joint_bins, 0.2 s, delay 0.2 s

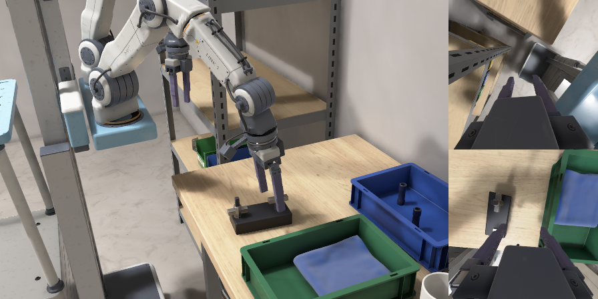R joints 62 41 89 10 46 -69, 542 -617 129, 14 0 -99, 2 -100 0, 76. L joints -50 13 125 5 42 -12, 484 -77 184, -5 -4 -100, -85 -53 6, 40. Torso joints 808. Camera 178 -1421 699, 27 85 -45, 94 -34 -6

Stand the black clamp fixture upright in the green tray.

122 115 154 134 113 137 255 128 128 128 128 128 128 129 128
